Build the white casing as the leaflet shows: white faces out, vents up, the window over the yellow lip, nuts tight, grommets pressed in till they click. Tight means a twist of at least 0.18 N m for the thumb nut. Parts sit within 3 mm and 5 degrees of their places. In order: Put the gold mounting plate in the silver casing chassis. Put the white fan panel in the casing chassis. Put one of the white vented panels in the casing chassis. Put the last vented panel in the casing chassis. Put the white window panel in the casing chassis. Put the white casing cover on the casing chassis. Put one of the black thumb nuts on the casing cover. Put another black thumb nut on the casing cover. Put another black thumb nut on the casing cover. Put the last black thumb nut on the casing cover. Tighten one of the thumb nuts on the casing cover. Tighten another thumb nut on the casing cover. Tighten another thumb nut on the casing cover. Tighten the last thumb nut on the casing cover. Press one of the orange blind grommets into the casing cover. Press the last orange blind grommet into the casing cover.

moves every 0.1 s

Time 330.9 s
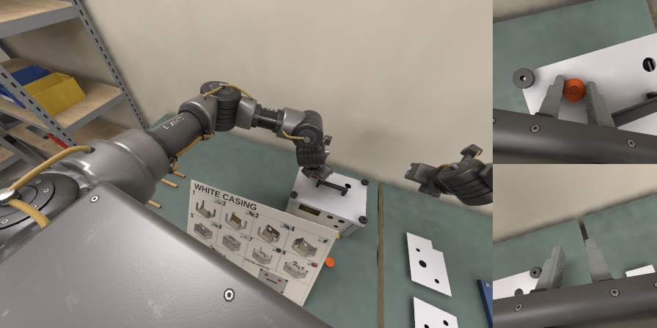C551 R632621333533575558587500451030e640537248 L566645353540586531560500420029e482569351

hold
hold
L501501500499501501500
L501500499
L500499499
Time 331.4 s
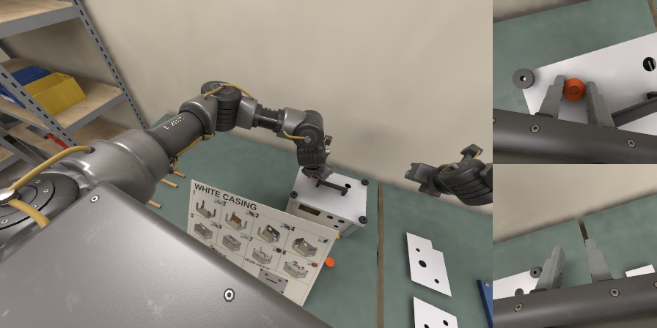C551 R632621333533575558587500451030e640537248 L567645353540587530560501420029e482569351

hold
L500498499
hold
hold
L500499499500500500500
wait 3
R491503488497495500503
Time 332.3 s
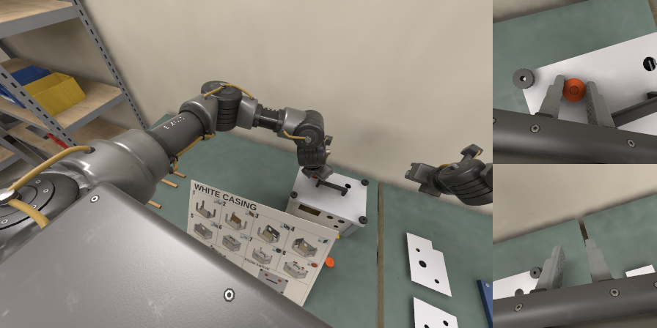C551 R632621333533575558587500451030e640536248 L567645353540587530559501420029e482569351

R481506476493490500506 L500499499499500499510
R470509462490485500500 L500500499499500499508
R463512454488482500505 L499499499499500500508
R459516451488481500500e504496490 L498493499
R457519451489481499505e502498495 L496483499500500500503
